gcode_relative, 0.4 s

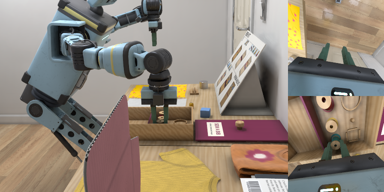R 491 -704 47, 0 0 -100, 100 -3 0, 25. L 420 148 182, 0 0 -100, 0 100 0, 40. Base. Camera 561 -1753 467, -11 95 -29, 99 10 -5

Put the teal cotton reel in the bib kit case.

T1 G91 G1 X0.6 Y0.4 Z-8.8 A0.0 B0.0 C0.0 S0.0
